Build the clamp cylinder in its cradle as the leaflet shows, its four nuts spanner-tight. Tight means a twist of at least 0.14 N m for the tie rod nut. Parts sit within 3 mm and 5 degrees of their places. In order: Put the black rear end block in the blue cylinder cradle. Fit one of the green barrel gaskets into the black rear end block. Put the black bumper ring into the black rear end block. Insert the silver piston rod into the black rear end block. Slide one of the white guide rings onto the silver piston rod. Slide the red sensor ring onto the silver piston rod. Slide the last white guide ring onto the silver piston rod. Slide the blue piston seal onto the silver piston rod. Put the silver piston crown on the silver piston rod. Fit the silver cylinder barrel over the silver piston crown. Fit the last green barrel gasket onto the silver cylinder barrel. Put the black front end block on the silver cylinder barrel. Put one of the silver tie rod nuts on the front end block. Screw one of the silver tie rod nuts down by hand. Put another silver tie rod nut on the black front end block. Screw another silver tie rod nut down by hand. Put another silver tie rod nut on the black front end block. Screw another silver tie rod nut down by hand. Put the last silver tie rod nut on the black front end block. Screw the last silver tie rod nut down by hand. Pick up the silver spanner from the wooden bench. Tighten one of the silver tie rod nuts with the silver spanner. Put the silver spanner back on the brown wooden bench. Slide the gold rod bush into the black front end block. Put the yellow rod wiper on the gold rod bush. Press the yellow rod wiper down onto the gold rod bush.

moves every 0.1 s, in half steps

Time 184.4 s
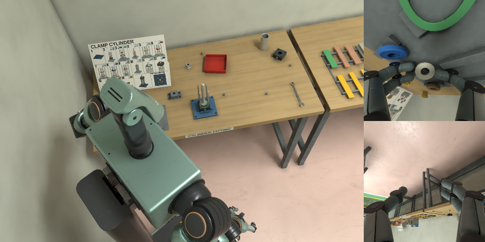C556 R531842346532585541419502559070t500456645i512543647m488543647e453767276 L396862493465587534451514414037t500527629i512473631m488474631e373766425

hold
hold
Lt500501501
hold
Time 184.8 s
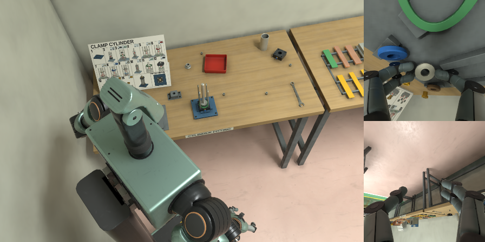C556 R531842346532585541419502559070t500456645i512543647m488543647e453767276 L396862493465587534450514414037t500527629i512473631m488474631e373766425

L499498498500498500500
hold
hold
hold
Lt500498499i500502499m500501499
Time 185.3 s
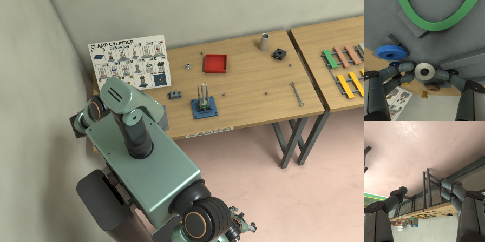C556 R531842346532585541419502559070t500456645i512543647m488543647e453767276 L396862493464587534451514414037t500528630i512473631m488474631e373766425

Lt500495498i500505499m500504499
L503496497t500491496i500508497m500507497
Lt500490496i500508497m500508497
L503498497t500502501i500498501m500499501
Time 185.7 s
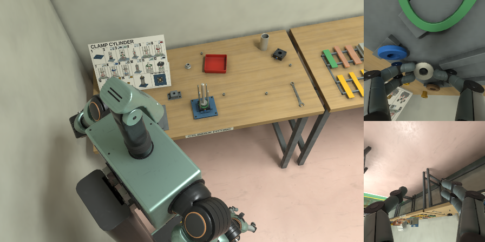C556 R531842346532585541419502559070t500456645i512543647m488543647e453767276 L396862493464587534451514414031t500524628i512477630m488476630e373766425

hold
Lt500503501m500498501
Lt500503501
Lt500503501m500499500
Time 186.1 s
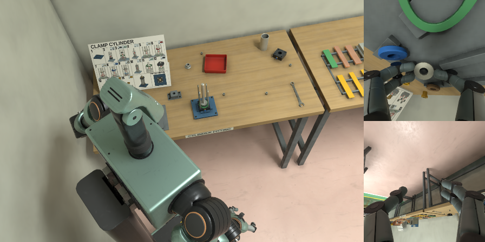C556 R531842346532585541419502559070t500456645i512543647m488543647e453767276 L396862493464587534451514414033t500525629i512475631m488475631e373766425

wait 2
Lt500495500i500505500m500505500
hold
Lt500495500i500505500m500505500
Lt500500499i500501499m500501499
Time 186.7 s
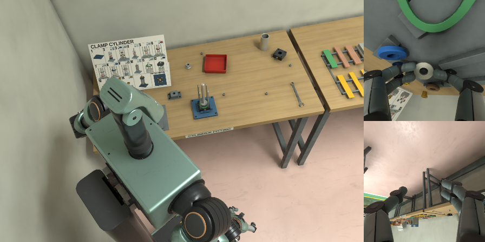C556 R531842346532585541419502559070t500456645i512543647m488543647e453767276 L396862493464587534451514414030t500524630i512477632m488477631e373766425

Lt500498498i500502498m500502498
Li500503498m500503498
Lt500497499
hold
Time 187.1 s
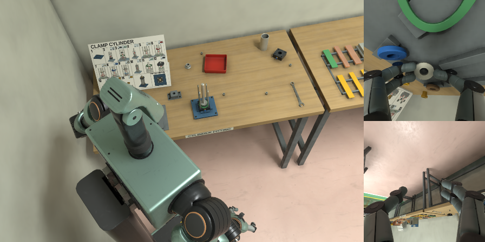C556 R531842346532585541419502559070t500456645i512543647m488543647e453767276 L396862493464587534451514414030t500525629i512478631m488477630e373766425

hold
hold
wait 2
L503492497
L505484496
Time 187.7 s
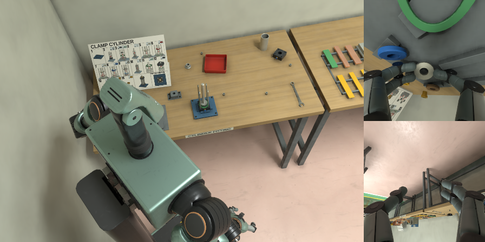C556 R531842346532585541419502559070t500456645i512543647m488543647e453767276 L396862493465587534451514414030t500525630i512478631m488477630e373766425

L509476495
L511470496499498498500t500498499i500502500m500502500
L518466498499496496500
L528462501498494494500
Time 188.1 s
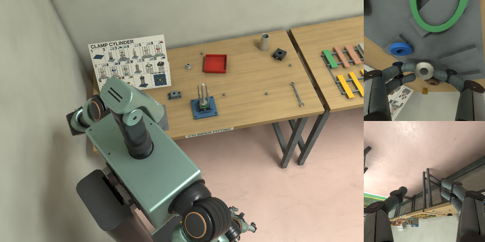C556 R531842346532585541419502559070t500456645i512543647m488543647e453767276 L399856492465588533452514413030t500525630i512478631m488477631e370763427

L537460504496490495500i500502499m500502499
L542456506495488493500
L549450508497488491500
L551448507495488491500
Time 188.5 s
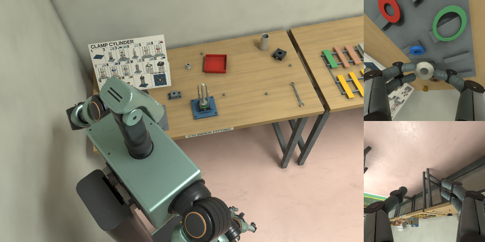C556 R531842346532585541419502559070t500456645i512543647m488543647e453767276 L408847493468590528460514409030t500525630i512478631m488477631e370761432

L551448506495486491500
L550450504495486491500
L551448501494486489500
L551446501494486489500
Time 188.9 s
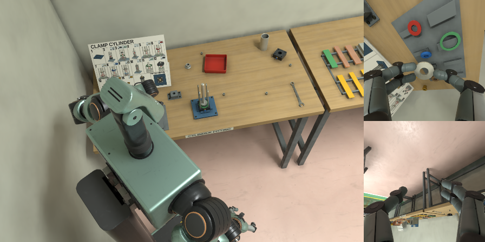C556 R531842346532585541419502559070t500456645i512543647m488543647e453767276 L419837494472593522470513405030t500525630i512478631m488477631e373759438

L552442503495486491500
L551442507495486491500
L550444510495486491500
L550446510496486489500
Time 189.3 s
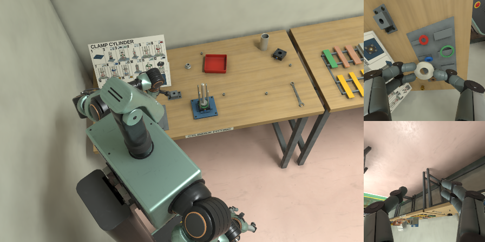C556 R531842346532585541419502559070t500456645i512543647m488543647e453767276 L428826495476596516480511403030t500525630i512478631m488477631e377758444

L549450506496486489500
L547452502495488491500
L551454501495488491500
L554456504495486491500
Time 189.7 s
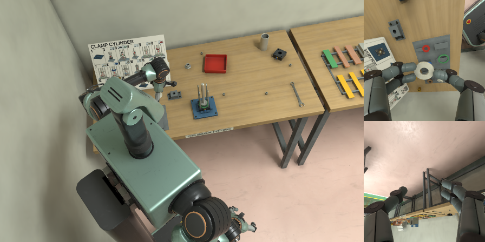C556 R531842346532585541419502559070t500456645i512543647m488543647e453767276 L440815497482598510491509401030t500525630i512478631m488477631e383759449

L559458505494486489500
L560462507497488491500
L563468510497488491500
L567474510497488492500
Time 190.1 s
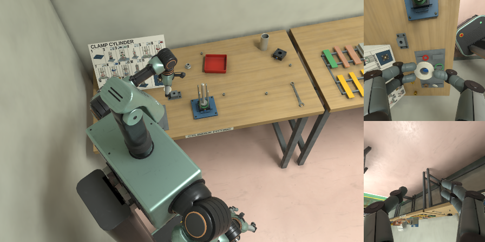C556 R531842346532585541419502559070t500456645i512543647m488543647e453767276 L453808498488599505501505400030t500525630i512478631m488477631e395763451

L567480510495490493500
L569484510497492492500
L570490512498492494500
L567496510499492496500
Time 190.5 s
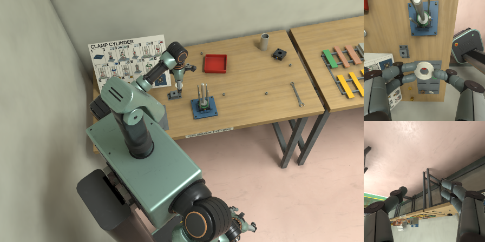C556 R531842346532585541419502559070t500456645i512543647m488543647e453767276 L467805501493600502508502400030t500525630i512478631m488477631e413768451

L567498510498494494500
L562500508498494494500
L558500509
L557500512501496496500
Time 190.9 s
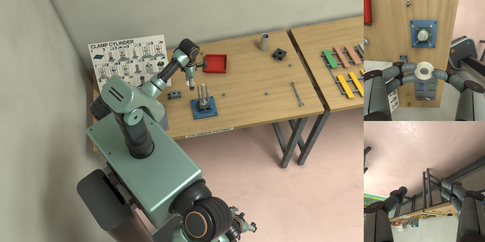C556 R531842346532585541419502559070t500456645i512543647m488543647e453767276 L481805503496600499512500401030t500525630i512478631m488477631e428768450

L553502511501496496500
L548504509499494496500
L541504509
L532504508501498497500
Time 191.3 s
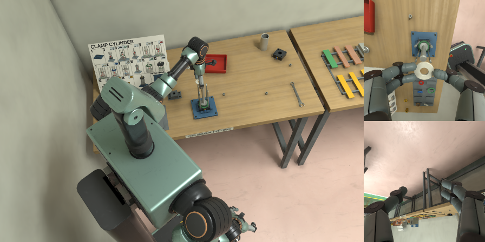C556 R531842346532585541419502559070t500456645i512543647m488543647e453766276 L492806506498600498516499401030t500525630i512478631m488477631e439765451

L521510505501498497500
L509516501
L502516499
L499514496
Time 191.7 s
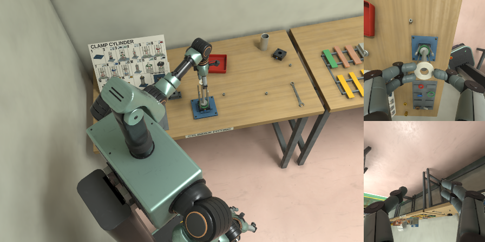C556 R531842346532585541419502559070t500456645i512543647m488543647e453766276 L495809507499600498517499401030t500525630i512478631m488477631e442764450

hold
hold
hold
L499498498
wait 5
L499496496
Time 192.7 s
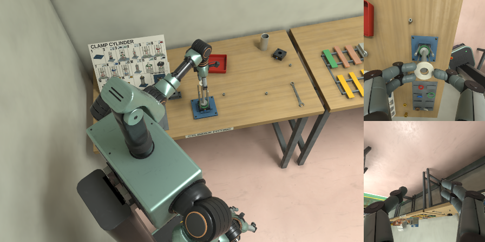C556 R531842346532585541419502559070t500456645i512543647m488543647e453766276 L495811507499600499517499401030t500525630i512478631m488477631e442765450

hold
L499498496
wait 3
L497498499
L497500499
L497502499
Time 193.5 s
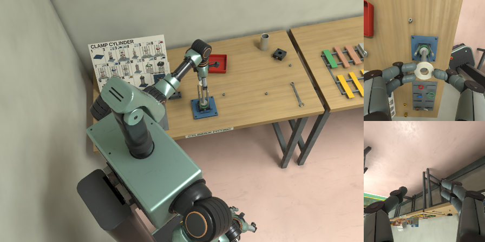C556 R531842346532585541419502559070t500456645i512543647m488543647e453766276 L495811507499600499517499401030t500525630i512478631m488477631e441765450

L499502498
L500502500
L500504500
L499504498
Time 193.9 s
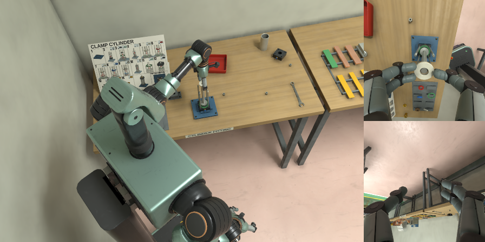C556 R531842346532585541419502559070t500456645i512543647m488543647e453766276 L495812507499600499517499401030t500525630i512478631m488477631e442765450

L499504496
L499504498
L499506498
L501506497
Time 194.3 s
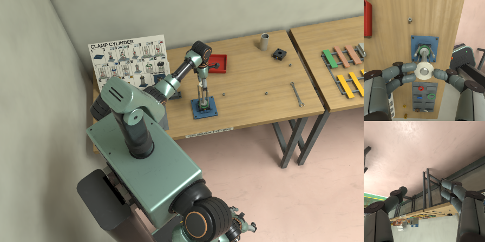C556 R531842346532585541419502559070t500456645i512543647m488543647e453766276 L495813507499600499517499401030t500525630i512478631m488477630e442765450

L499508496
L499508498
L497506499
L499506498
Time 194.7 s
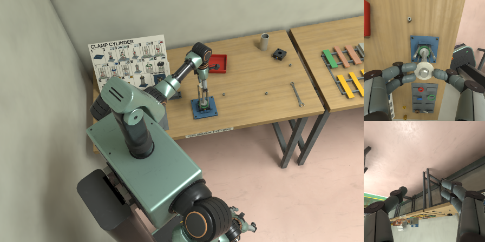C556 R531842346532585541419502559070t500456645i512543647m488543647e453766276 L495815507499600499517499401030t500525630i512478631m488477630e442765449

L499508498
L499508498
L499506496
L499504496
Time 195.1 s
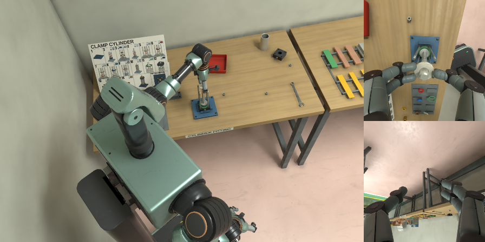C556 R531842346532585541419502559070t500456645i512543647m488543647e453766276 L495817507499600499517499401030t500525630i512478631m488477630e442765449

hold
hold
hold
Li500501500m500501500
Lt500500499i500501500m500501500
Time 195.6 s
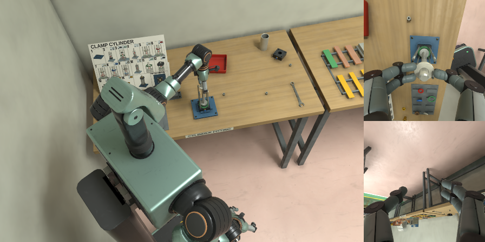C556 R531842346532585541419502559070t500456645i512543647m488543647e453766276 L495818507499600499517499401030t500525629i512478631m488477631e442765449

Lt500502500i500498500m500498500
Lt500503500i500497500m500497500
Lt500504501i500496500m500496500
Lt500502500i500496500
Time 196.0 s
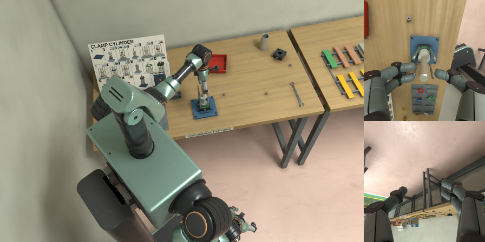C556 R531842346532585541419502559070t500456645i512543647m488543647e453766276 L495818507499600499517499401036t500528630i512475631m488474631e442765449

hold
hold
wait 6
L499490498
L499480498
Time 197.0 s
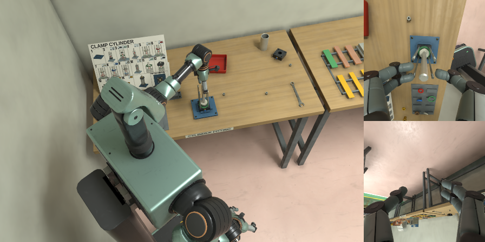C556 R531842346532585541419502559070t500456645i512543647m488543647e453766276 L495818507499600499517499401038t500528629i512473631m488473631e442765449

L499466498
L497458499
L486454496
L470456493
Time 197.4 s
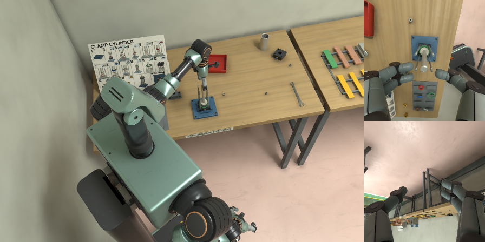C556 R531842346532585541419502559070t500456645i512543647m488543647e453766276 L494810507499600499517499401038t500528629i512473631m488473631e441765450

L445478489
L426502490
L420516490
L423516491
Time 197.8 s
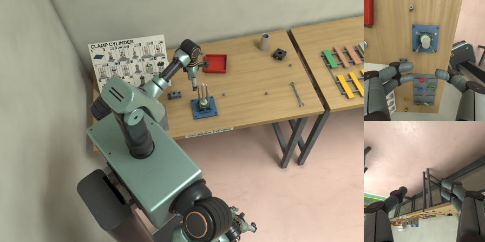C556 R531842346532585541419502559070t500456645i512543647m488543647e453766276 L481809505499600499517499401038t500528629i512473631m488473631e426768451

L426516488
L428518487
L430526488
L431534490
